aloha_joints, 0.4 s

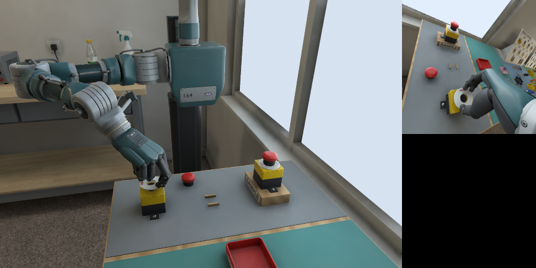R joints 96 70 -95 113 106 -54 -15, 482 -177 90, -6 6 -100, 58 82 1, 36, tips 14 15 124, 26 63 127, 6 68 123, -10 42 56, -22 42 51. Torso joints 574. Base. Camera 1019 -175 465, -88 19 -44, 22 98 0
[1.667, 1.227, -1.650, 1.965, 1.843, -0.947, -0.269, 0.37, 0.014, 0.015, 0.124, 0.026, 0.063, 0.127, 0.006, 0.068, 0.123, -0.010, 0.042, 0.056, -0.022, 0.042, 0.051, 0.574, 0.000, 0.000, 0.000]

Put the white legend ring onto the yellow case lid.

[1.652, 1.228, -1.655, 1.966, 1.835, -0.931, -0.275, 0.21, 0.016, 0.026, 0.122, 0.023, 0.052, 0.123, 0.006, 0.068, 0.123, -0.011, 0.042, 0.056, -0.022, 0.042, 0.051, 0.574, 0.000, 0.000, 0.000]
